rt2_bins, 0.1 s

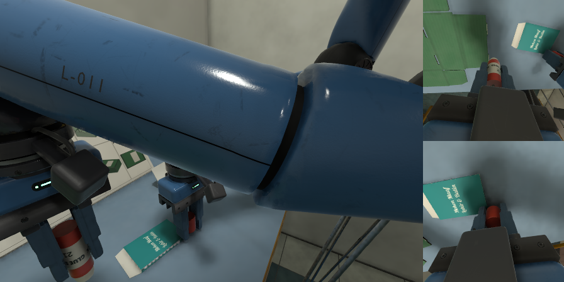R 353 143 18, 0 0 -100, -11 -99 0, 26. L 355 326 124, 0 -4 -100, -11 -99 4, 24. Base. Camera 131 363 321, 55 -75 -35, -81 -59 -2

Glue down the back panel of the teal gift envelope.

0 128 128 128 128 128 128 255 128 128 128 128 128 128 255 128 128 128
